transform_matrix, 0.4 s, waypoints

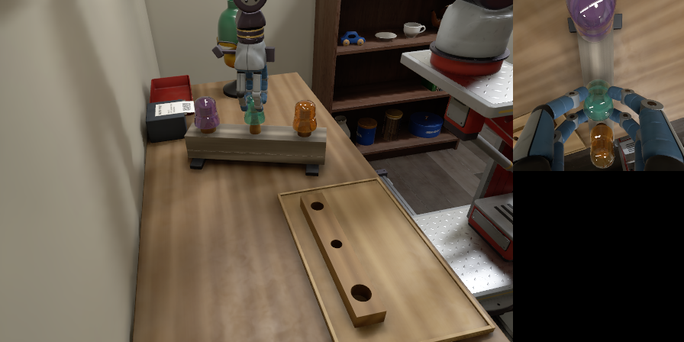R 743 -37 166, 0 0 -100, -40 -92 0, 26, tips 19 -21 146, 18 21 146, -18 21 145, -18 -21 145. Base. Camera 896 782 566, -15 -79 -59, -98 21 -5
matrix: 0.917 -0.399 0.003 0.743 -0.399 -0.917 0.004 -0.037 0.001 -0.005 -1.000 0.166; gripper: 0.026; thumb: 0.019 -0.021 0.146; index: 0.018 0.021 0.146; middle: -0.018 0.021 0.145; ring: -0.018 -0.021 0.145
base: 0.000 0.000 0.000

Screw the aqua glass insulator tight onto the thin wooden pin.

matrix: 0.993 0.117 0.001 0.743 0.117 -0.993 0.004 -0.036 0.001 -0.004 -1.000 0.166; gripper: 0.040; thumb: 0.018 -0.030 0.146; index: 0.018 0.030 0.146; middle: -0.018 0.029 0.145; ring: -0.018 -0.029 0.145
